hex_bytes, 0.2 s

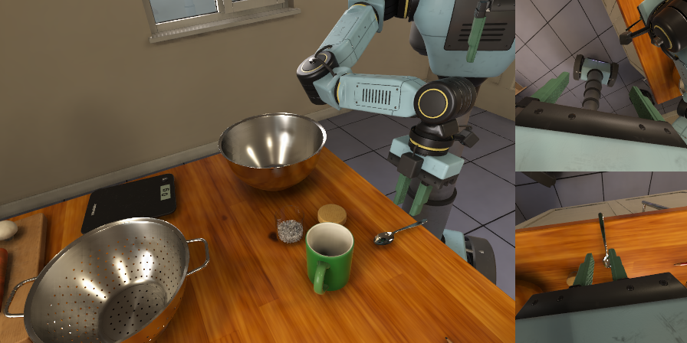R 247 444 468, -14 99 -8, 49 0 -87, 28. L 416 203 559, 0 100 0, -93 0 38, 110. Camera 511, -6 58 81, 99 11 0

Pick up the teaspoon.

89A85E8E38067E087FBF88007FF800800800800000
